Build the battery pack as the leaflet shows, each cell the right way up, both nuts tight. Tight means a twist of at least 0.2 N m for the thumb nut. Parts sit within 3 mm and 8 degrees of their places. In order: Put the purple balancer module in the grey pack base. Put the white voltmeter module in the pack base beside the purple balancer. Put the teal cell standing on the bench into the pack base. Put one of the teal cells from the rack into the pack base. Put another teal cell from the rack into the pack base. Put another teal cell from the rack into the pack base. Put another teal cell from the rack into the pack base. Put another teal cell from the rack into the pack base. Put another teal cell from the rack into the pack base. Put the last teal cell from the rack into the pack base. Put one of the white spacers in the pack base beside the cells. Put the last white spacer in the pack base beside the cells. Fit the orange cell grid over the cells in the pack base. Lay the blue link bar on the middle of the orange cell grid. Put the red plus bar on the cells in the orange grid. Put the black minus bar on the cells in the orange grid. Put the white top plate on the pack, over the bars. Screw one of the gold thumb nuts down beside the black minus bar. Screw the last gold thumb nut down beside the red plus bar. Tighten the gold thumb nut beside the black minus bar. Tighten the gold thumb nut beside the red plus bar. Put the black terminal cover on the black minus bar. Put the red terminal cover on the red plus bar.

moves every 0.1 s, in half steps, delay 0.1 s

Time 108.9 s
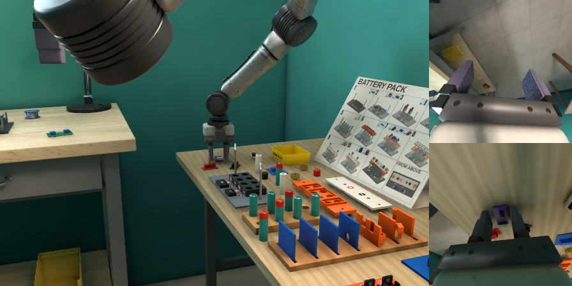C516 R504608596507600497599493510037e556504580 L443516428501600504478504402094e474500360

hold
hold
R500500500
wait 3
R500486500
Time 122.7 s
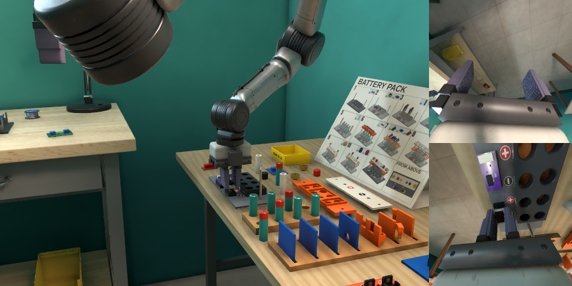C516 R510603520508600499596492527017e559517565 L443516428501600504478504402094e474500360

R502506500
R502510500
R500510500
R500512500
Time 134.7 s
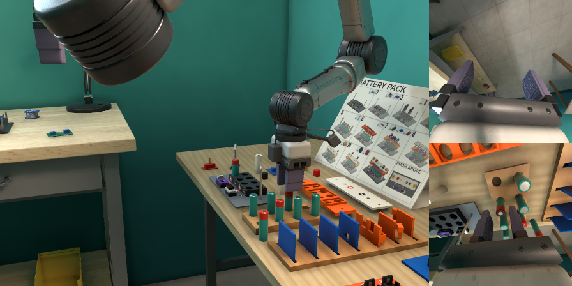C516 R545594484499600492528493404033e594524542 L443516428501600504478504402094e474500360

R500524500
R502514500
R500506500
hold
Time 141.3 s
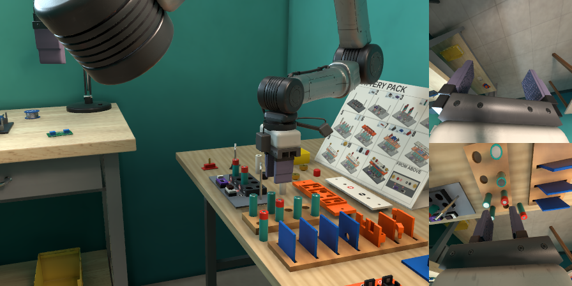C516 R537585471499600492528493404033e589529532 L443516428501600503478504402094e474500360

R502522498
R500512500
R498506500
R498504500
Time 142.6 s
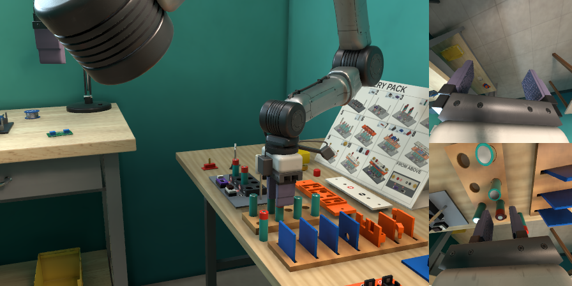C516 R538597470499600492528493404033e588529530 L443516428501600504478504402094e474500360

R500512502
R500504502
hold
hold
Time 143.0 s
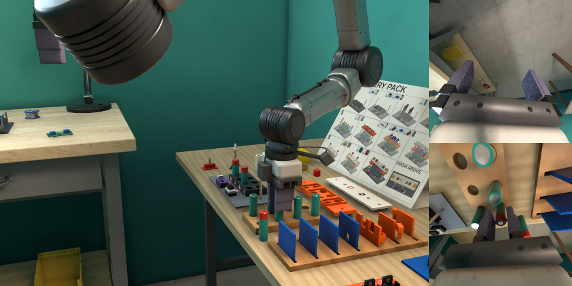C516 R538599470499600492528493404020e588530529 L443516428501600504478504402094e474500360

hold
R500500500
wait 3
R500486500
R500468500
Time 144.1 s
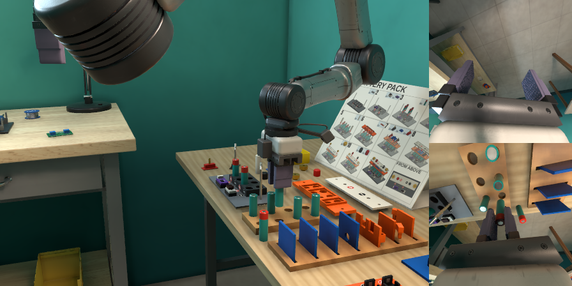C516 R538584472498600492528492404017e590529532 L443516428501600504478504402094e474500360

R483416584
R479440606
R474466621
R471484627
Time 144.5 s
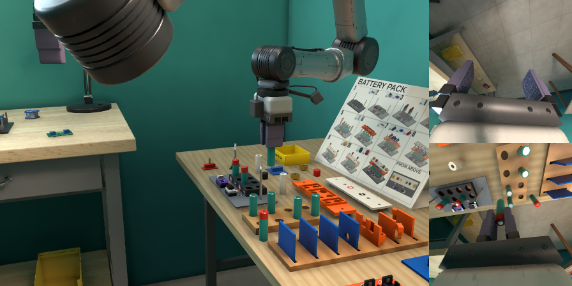C516 R534568491499600492528492404017e590524546 L443516428501600504478504402094e474500360

R471494629
R473500627
R473514625
R474532621
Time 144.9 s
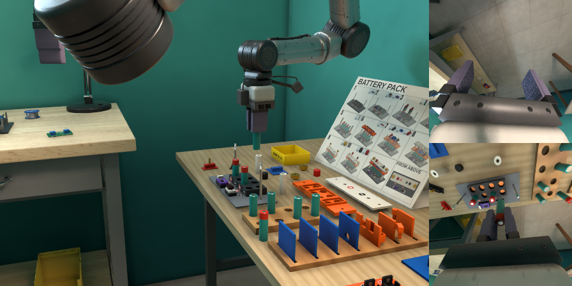C516 R528567518499600492528492404017e589512566 L443516428501600504478504403094e474500360

R478560600
R484582572
R492582539
R497566516
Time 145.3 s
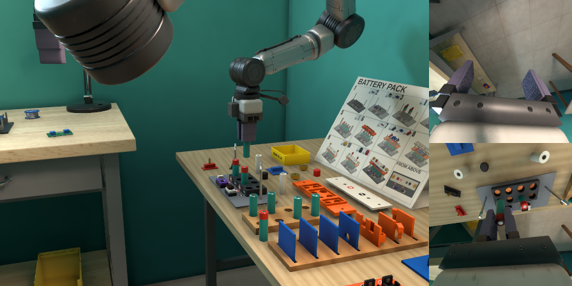C516 R524581537499600492528492404017e588505574 L443516428501600504478504402094e474500360

R499544504
R500524502
R500512500
R502508500
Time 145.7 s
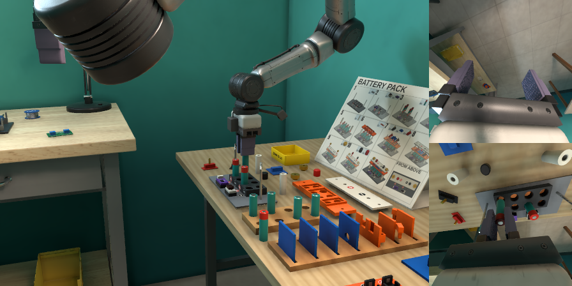C516 R523589539499600492528493404017e587509571 L443516428501600504478504402094e474500360

hold
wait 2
R500502500
R500506500
R500510500
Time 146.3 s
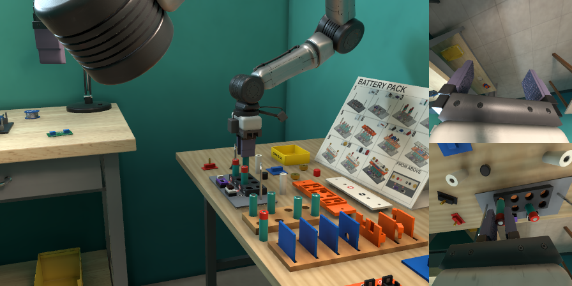C516 R524590539499600492528493404017e587509571 L443516428501600504478504402094e474500360

R500510500
R500510500
R500512500
R500512500
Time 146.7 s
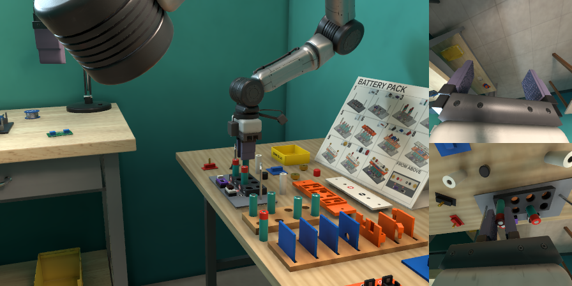C516 R524593539498600492528493404017e586510570 L443516428501600504478504402094e474500360

R502512500
R502512502
R502512502
R502510502
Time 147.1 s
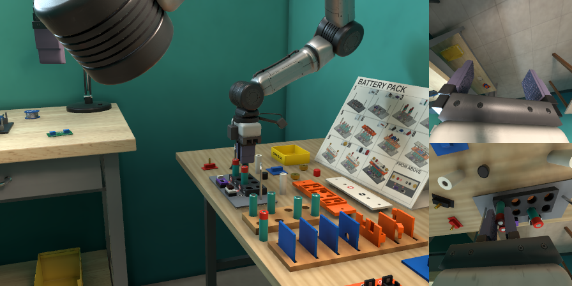C516 R523595539498600492528492404017e586511569 L443516428501600504478504402094e474500360

R502506502
hold
hold
R502500500500500498515
R502500500500500498507
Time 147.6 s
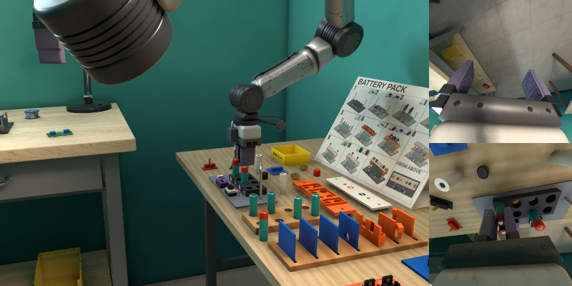C516 R523597539498600491528492404017e586511568 L443516428501600504478504402094e474500360

hold
hold
hold
hold
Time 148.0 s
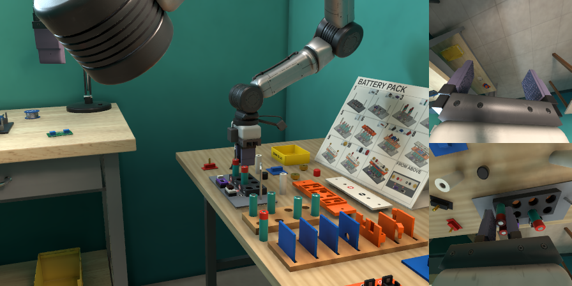C516 R524597539499600492528492404024e585511568 L443516428501600504478504402094e474500360

hold
hold
R500488500
R498472500
R499448494
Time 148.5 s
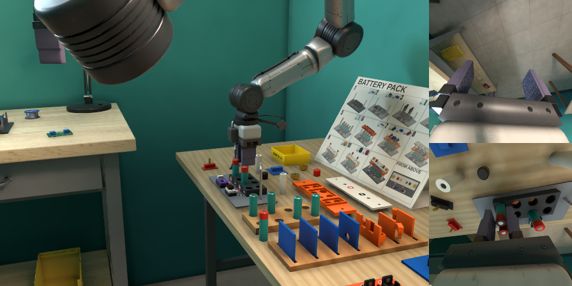C516 R524596539499600492528492404024e586511569 L443516428501600504478504402094e474500360

R500434478500500500509
R503438442
R506452405
R507472381
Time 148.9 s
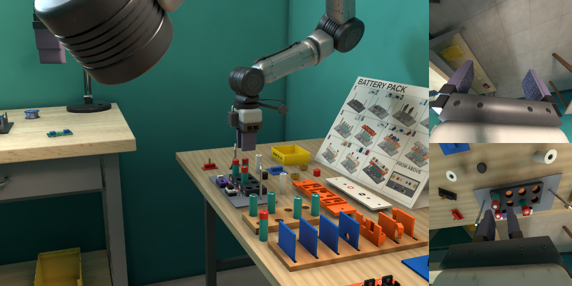C516 R524583534499600492528493404024e587509571 L443516428501600504478504403094e474500360

R507486371
R506496369
R504498366
R504498368
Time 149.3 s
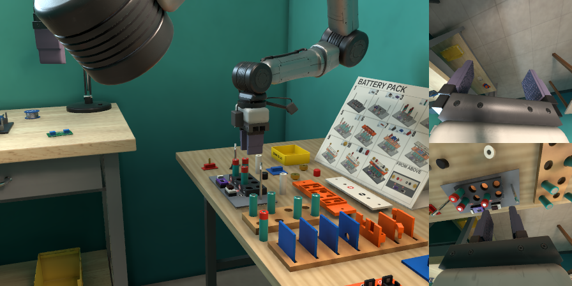C516 R525579507499600492528492404033e586519556 L443516428501600504478504402094e474500360

R502498368
R504502368
R505506371
R506516377
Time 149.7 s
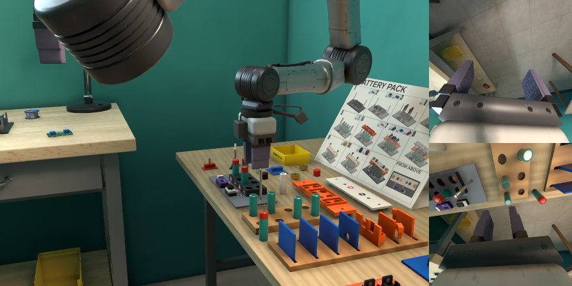C516 R526579483499600492528492404033e583529535 L443516428501600504478504402094e474500360

R506526389
R503538421
R503544456
R503536486
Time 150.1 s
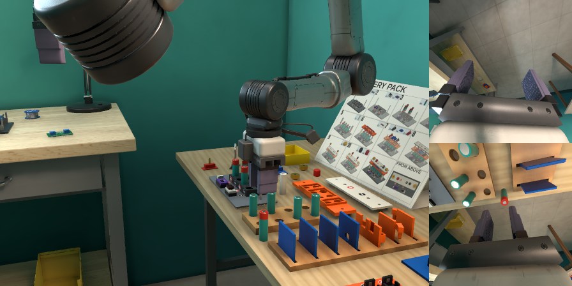C516 R527584458499600492528492404033e579533517 L443516428501600503478504402094e474500360

R502524500
R502514502
R500508502
hold
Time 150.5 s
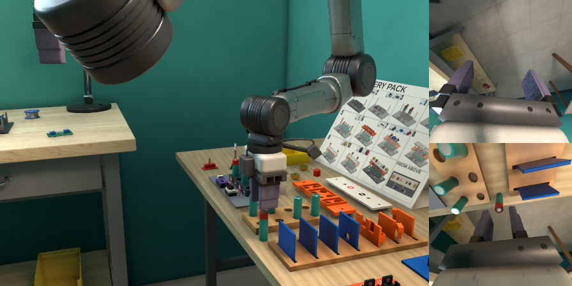C516 R527591454499600492528492404033e579533515 L443516428501600504478504402094e474500360

hold
R500500500
hold
R500502500
R502514502
R501526504
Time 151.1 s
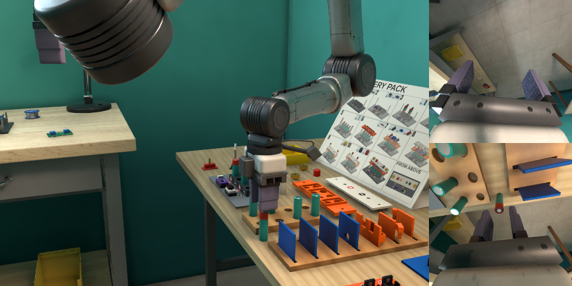C516 R527591455499600492528492404033e579533515 L443516428501600504478504402094e474500360

R501532504
R500530502500500500475
R500524500
R500514500
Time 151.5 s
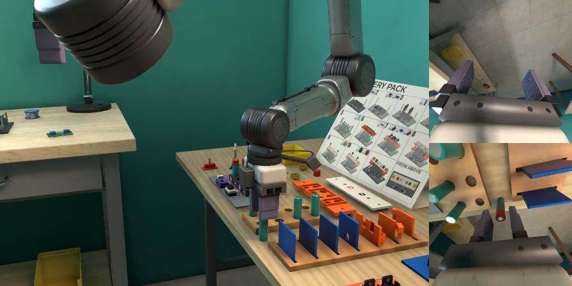C516 R527597455499600492528492404033e578534515 L443516428501600504478504402094e474500360

hold
R500502500
hold
hold
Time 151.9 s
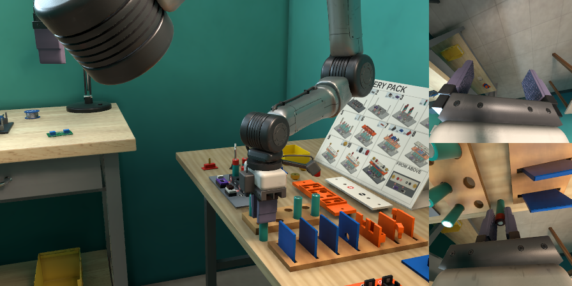C516 R527599455499600492528492404018e578534515 L443516428501600504478504402094e474500360

hold
hold
R500488500
R500472500
R500444508e507498518
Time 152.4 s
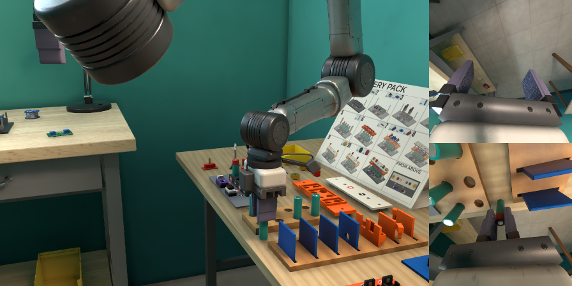C516 R527597455499600492528492404017e578534515 L443516428501600504478504402094e474500360

R500422520e509496526
R501410549e514492543
R502414574e519488561
R501428600e519484579
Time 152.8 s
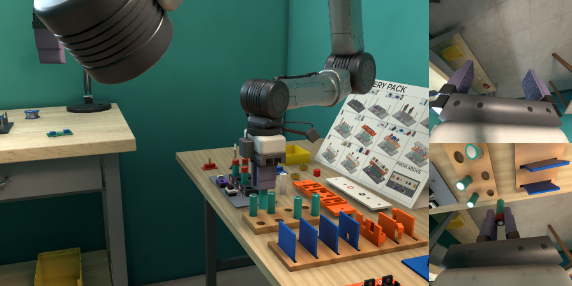C516 R528583460499600491528492404017e580533521 L443515428501600504478504402094e474500360

R500446612e519478589
R501460620e520468598
R502470625
R502478625
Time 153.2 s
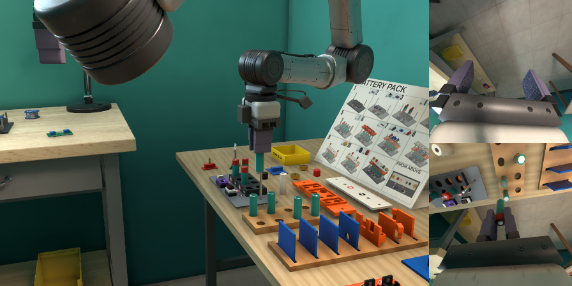C516 R528570486499600491528492404017e585528539 L443515428501600504478504403094e474500360

R502486623
R501506618
R501530608
R503562586
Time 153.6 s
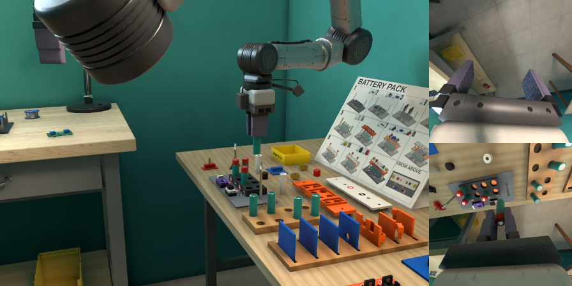C516 R528569511499600492528492404017e589517559 L443516428501600504478504403094e474500360

R504582560
R504578529
R504560511
R502540502
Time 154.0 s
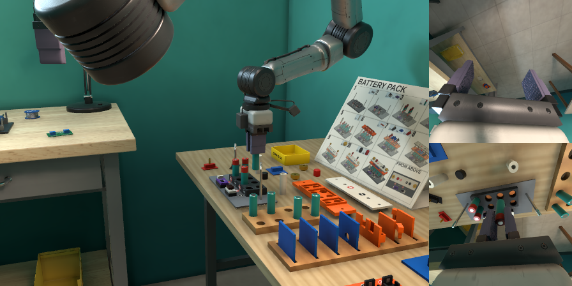C516 R529585522499600492528492404017e591512565 L443516428501600504478504402094e474500360

R500524500
R498514500
R498508500
R498504500
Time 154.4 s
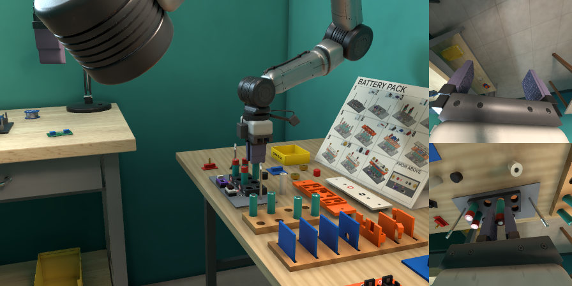C516 R529590523499600492528492404017e590514563 L443516428501600504478504402094e474500360

hold
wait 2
R500502500
R498506500
R498508500
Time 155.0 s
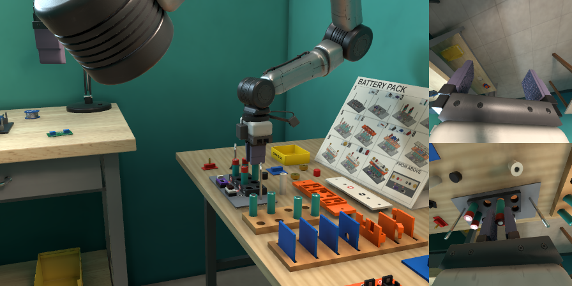C516 R529590523499600492528492404017e590514562 L443516428501600504478504402094e474500360

R498510500
R500512500
R500512500
R500512500
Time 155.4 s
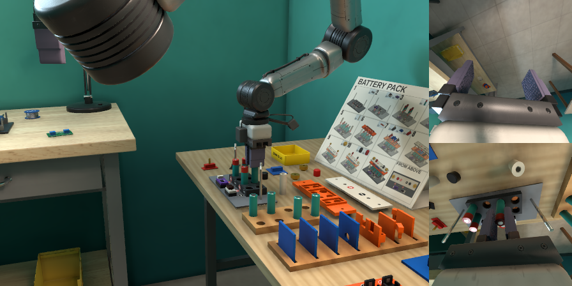C516 R528593523499600492528492404017e590515562 L443516428501600504478504402094e474500360

R500512500
R500512500
R500512500
R500510500
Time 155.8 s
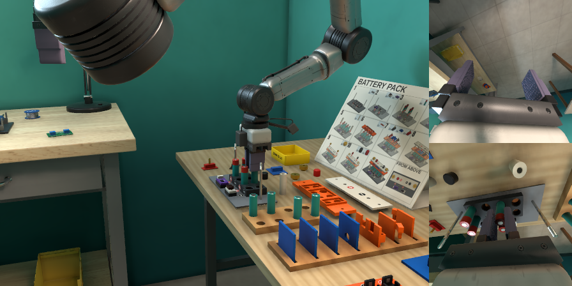C516 R528595522499600492528492404017e589516561 L443516428501600504478504402094e474500360

R500506500
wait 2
R500500502500500500514
R500500502500500500507
hold
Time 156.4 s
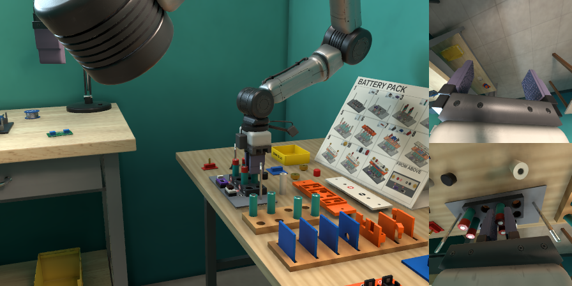C516 R528597522499600492528492404017e589516560 L443516428501600504478504402094e474500360

R500500500
hold
hold
hold
hold
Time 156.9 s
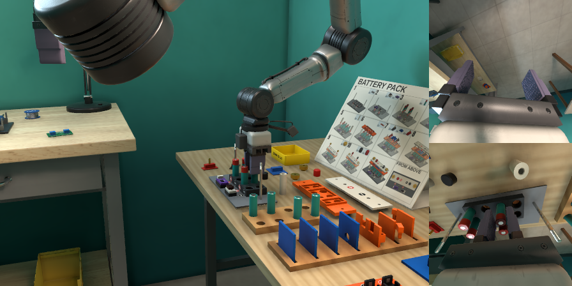C516 R528597523499600492528492404024e589516560 L443516428501600504478504402094e474500360

R500486500
R500468500
R501444494
R502426478500500500509
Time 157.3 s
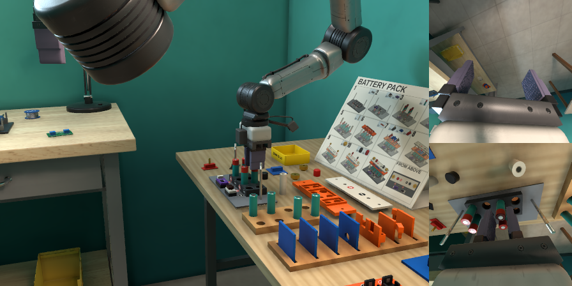C516 R528592522499600492528492404024e589515561 L443516428501600504478504402094e474500360

R509430445
R515450411
R519474383
R519492373
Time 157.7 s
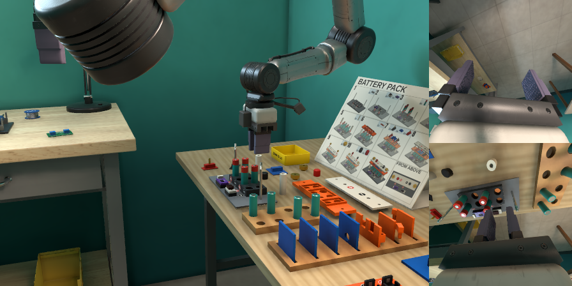C516 R531579509499600492528492404027e591516559 L443516428501600504478504402094e474500360

R516512379
R515530393
R509544424
R504548458
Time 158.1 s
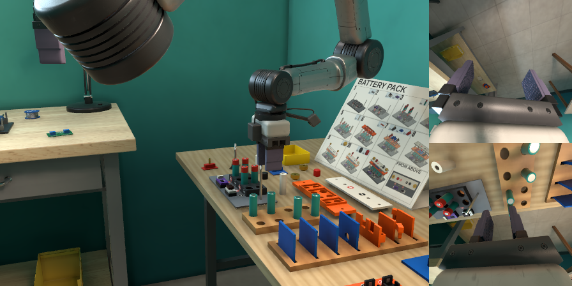C516 R534583484499600492528492404033e591525541 L443516428501600504478504402094e474500360

R501538486
R501524496
R500514500
R500508500
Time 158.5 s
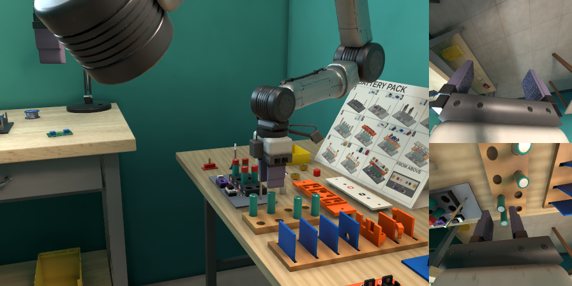C516 R534590481499600492528492404033e590527536 L443516428501600504478504402094e474500360

hold
R500502500
hold
hold
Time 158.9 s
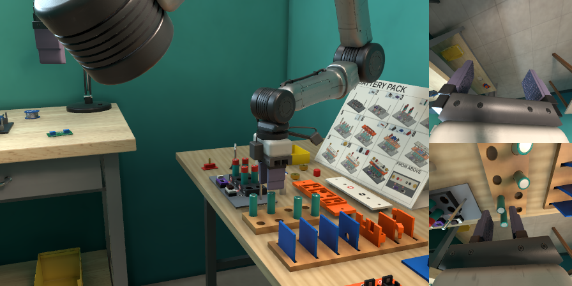C516 R534591481499600492528492404033e590527535 L443516428501600504478504402094e474500360

R500514500
R500528500
R500532498
R500530500500500500475
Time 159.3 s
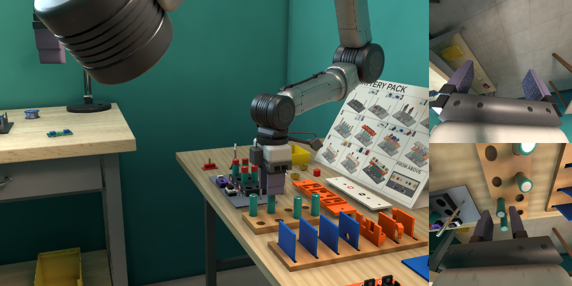C516 R534595481499600492528492404033e590528535 L443516428501600504478504402094e474500360

R500522500
R500512500
R500506500
hold
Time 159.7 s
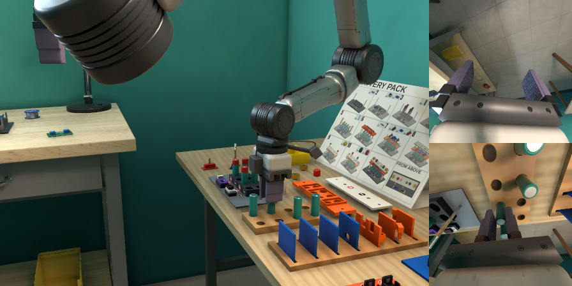C516 R534599481499600492528492404018e589528534 L443516428501600504478504402094e474500360

hold
hold
R500488500
R500470500
R500440502
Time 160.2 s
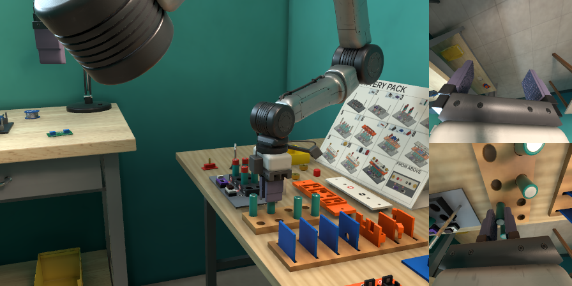C516 R534598481499600492528492404017e589528534 L443516428501600504478504402094e474500360

R498414508
R493396523
R488390542
R478404571e490480563
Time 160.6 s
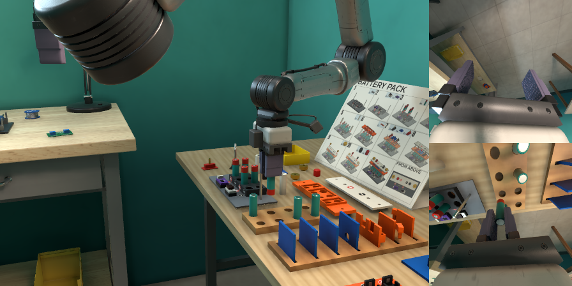C516 R534584482499600492528492404017e591526538 L443516428501600504478504402094e474500360

R470430598
R463456617
R462480621
R458508618
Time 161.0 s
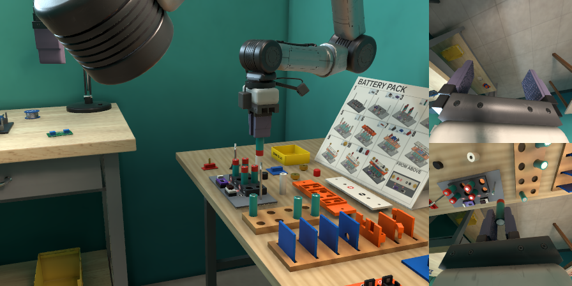C516 R528565502499600492528492404017e589521553 L443516428501600504478504403094e474500360

R460534610
R469568586
R479590555
R489588526
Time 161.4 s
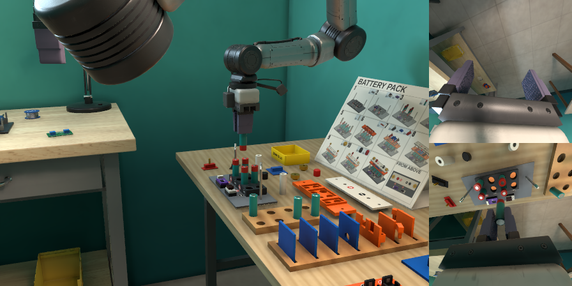C516 R520572525499600492528492404017e586514565 L443516428501600504478504403094e474500360

R494568509
R500544502
R502526500
R502514500
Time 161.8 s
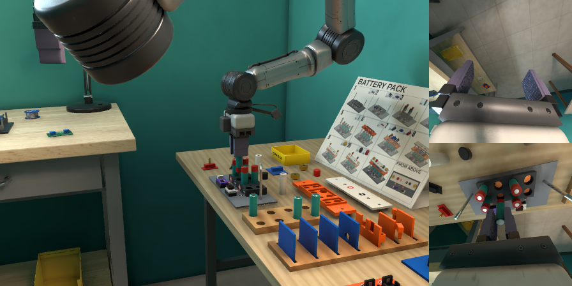C516 R518587528499600492528492404017e585516562 L443516428501600504478504402094e474500360

R502508500
hold
hold
R500500500
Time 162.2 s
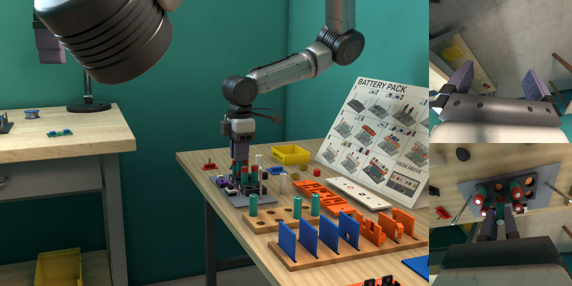C516 R519590528499600492528492404017e585517562 L443516428501600504478504402094e474500360

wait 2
R500504500
R500510500
R500512498
R500512498
R500510498
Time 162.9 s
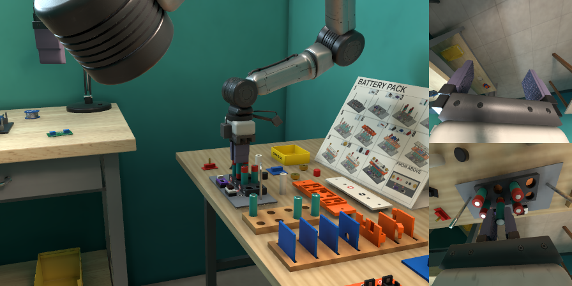C516 R519591528499600492528492404017e584517561 L443516428501600504478504402094e474500360

R500510498
R500514498
R500516498
R500512498
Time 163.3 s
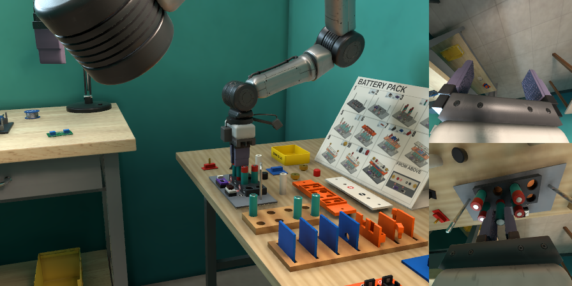C516 R519594528499600492528493404017e584518560 L443516428501600504478504402094e474500360

R500512498
R500510498
R500506498
hold
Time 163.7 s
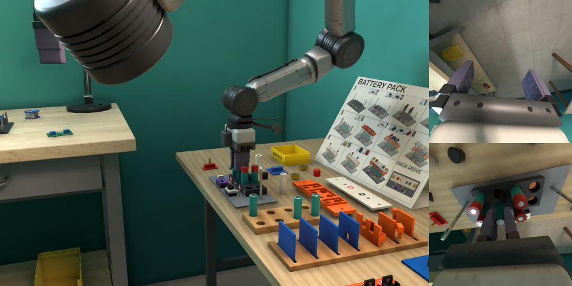C516 R519596528499600492528493404017e584518559 L443516428501600504478504402094e474500360

hold
R500502498500500500514
R500502498500500500507
hold
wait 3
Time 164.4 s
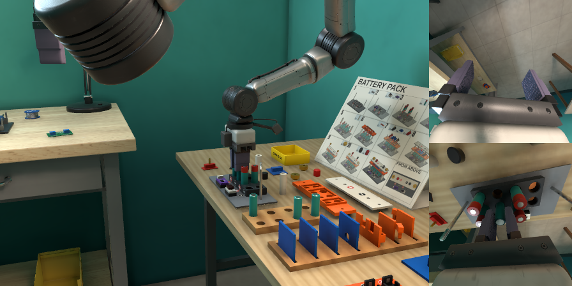C516 R519597528499600492528493404024e584519559 L443516428501600504478504402094e474500360

hold
hold
R500488500
R500474500
